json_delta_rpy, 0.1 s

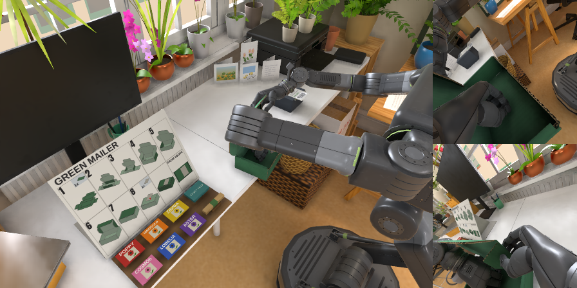R 536 -59 884, -30 87 -39, 95 25 -16, 8, tips 14 41 120, 21 63 124, 4 65 124, -12 66 122, -28 66 109. L 455 48 749, 0 7 -100, -1 100 7, 0, tips 14 -55 117, 21 -48 122, 4 -51 122, -12 -58 121, -28 -61 109. Base. Camera 52 760 1609, 48 -54 -69, -76 -65 -2

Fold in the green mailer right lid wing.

{"right": {"grip": 0.00, "thumb": {"thumb_x": 0.0, "thumb_y": -5.2, "thumb_z": 2.1}, "index": {"index_x": 0.2, "index_y": 2.8, "index_z": 1.2}, "middle": {"middle_x": 0.0, "middle_y": 1.7, "middle_z": -0.1}, "ring": {"ring_x": -0.1, "ring_y": 1.0, "ring_z": 0.3}}, "left": {"grip": 0.08}}
